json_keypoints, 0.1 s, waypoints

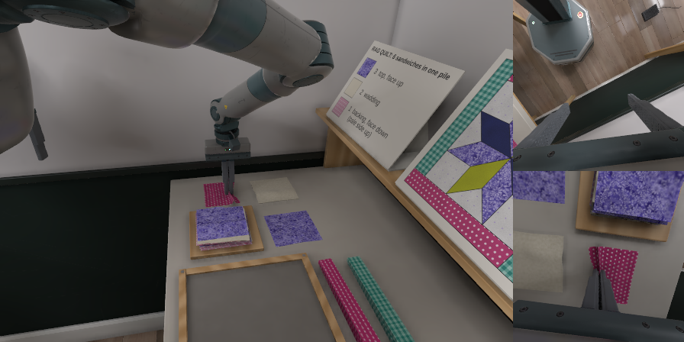R 629 -225 13, 0 0 -100, -32 95 0, 2. L 443 277 193, 0 0 -100, 0 100 0, 128. Base. Camera -222 -438 598, 85 13 -51, 15 -99 1
{"right": {"points": [628.4, -225.5, 133.4, 632.2, -235.5, 13.3, 625.1, -214.6, 13.4]}, "left": {"points": [442.9, 277.1, 313.4, 442.7, 351.0, 193.3, 442.7, 203.0, 193.4]}, "base": [0.0, 0.0, 0.000]}

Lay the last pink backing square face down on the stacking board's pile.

{"right": {"points": [628.9, -225.8, 143.4, 631.9, -234.5, 23.3, 625.4, -215.6, 23.4]}, "left": {"points": [442.7, 276.9, 313.1, 442.6, 350.8, 193.1, 442.7, 202.8, 193.1]}, "base": [-0.1, -0.3, 0.000]}
